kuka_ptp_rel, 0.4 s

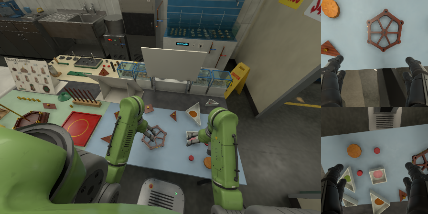R joints -10 -54 92 79 106 164 26, 360 -147 1052, 0 0 -100, 0 100 0, 126, tips 18 -74 147, 18 74 147, -18 74 147, -18 -74 147. L joints -2 -62 94 85 110 159 -158, 340 188 1053, 0 0 -100, 0 -100 0, 126, tips 18 74 147, 18 -74 147, -18 -74 147, -18 74 147. Torso joints 815. Base. Camera 105 17 1654, 59 15 -79, 24 -97 0

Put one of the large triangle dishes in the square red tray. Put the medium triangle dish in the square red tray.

R: PTP_REL {A1 -0.16, A2 -0.22, A3 0.04, A4 0.22, A5 -0.09, A6 0.05, A7 0.10}
L: PTP_REL {A1 0.14, A2 -0.22, A3 -0.06, A4 0.31, A5 0.07, A6 -0.04, A7 -0.08}
SET_base({forward 96.9, left -44.8, turn_left 2.67})
